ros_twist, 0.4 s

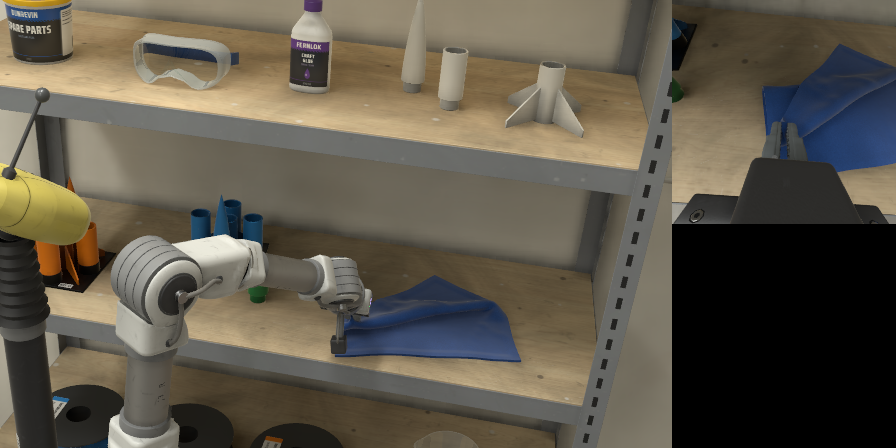R 487 189 48, 51 50 -70, 70 -71 0, 7. Camera -306 -872 930, 51 72 -47, 83 -55 6

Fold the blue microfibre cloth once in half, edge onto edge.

twist: {linear: {x: -0.013, y: -0.013, z: -0.014}, angular: {x: 0.00, y: 0.00, z: 0.00}}
gripper: {position: 0.006}
